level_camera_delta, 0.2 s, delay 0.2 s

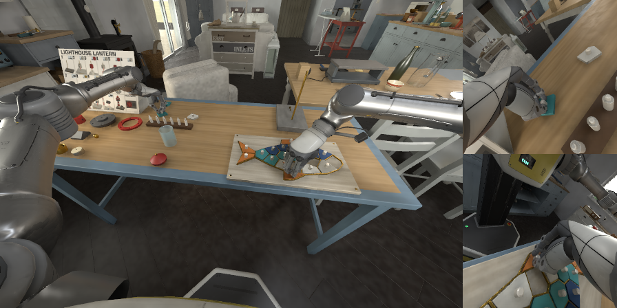R 212 414 323, -9 99 -5, -87 -10 -48, 3, tips 17 38 134, 26 57 136, 6 58 136, -11 47 60. L -381 427 747, 4 100 6, -49 7 -87, 3, tips 17 -39 133, 26 -61 135, 7 -55 133, -11 -44 63. Base. Head 7 45. Camera 441, 0 71 70, 100 0 0

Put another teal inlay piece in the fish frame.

R500499500500500500503t500498501i500502500m500502500r500500500 L530467484500499500497t500492498i499507498m500502500r500499497 B500500500
